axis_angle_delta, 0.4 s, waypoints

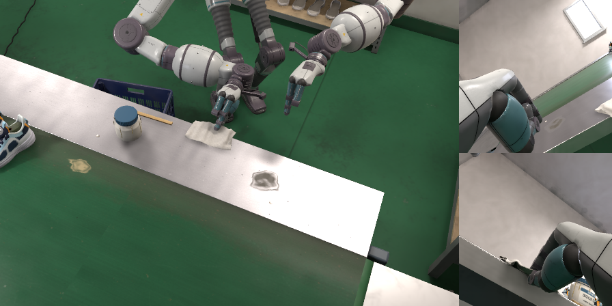R 752 -423 817, 62 -66 -43, 30 -31 90, 0, tips 21 47 154, 25 65 155, 9 56 78. L 856 -226 927, 44 -47 -76, -53 55 -65, 0, tips 30 -54 100, 26 -59 153, 8 -54 93. Camera 1678 -797 1997, -55 25 -80, 37 93 4

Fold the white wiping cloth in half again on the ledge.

right position: 0.3 -0.3 2.9; rotation: 0.94 0.32 -0.14 0.3; thumb: 0.1 1.5 -0.5; index: 0.2 -1.3 -0.5; middle: 0.0 0.0 0.0
left position: 0.0 0.0 -0.1; rotation: -0.43 -0.89 0.14 0.5; thumb: 0.0 -0.1 0.0; index: 0.0 -0.1 0.0; middle: 0.0 0.0 0.0
